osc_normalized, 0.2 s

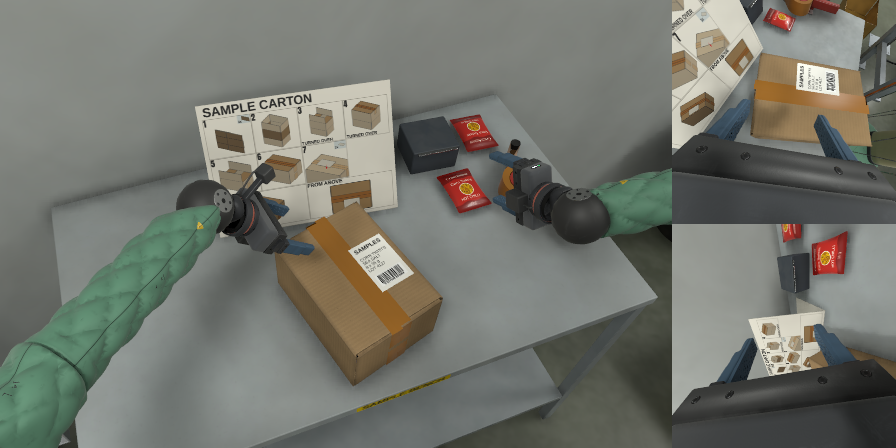R 747 -200 270, 88 4 -47, -47 -2 -88, 80. L 807 191 235, 7 -70 -71, -99 -11 1, 90. Base. Camera 184 385 1110, 55 -25 -80, -39 -92 2

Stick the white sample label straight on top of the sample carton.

[0.000, 0.000, 0.000, 0.000, 0.000, 0.000, -0.46, 0.125, 0.174, 0.041, -0.003, 0.002, -0.039, -0.64, 0.000, 0.000, 0.000]
